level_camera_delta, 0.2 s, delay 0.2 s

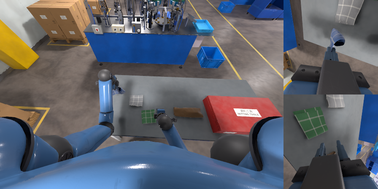R 130 705 274, 0 81 58, 0 -58 81, 39. L -212 626 463, 2 95 33, -3 33 -94, 3. Base. Head 0 58. Camera 1671, 0 85 53, 100 0 0

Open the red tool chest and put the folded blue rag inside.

R501500500500500500500 L501499500500500500497 B488449499
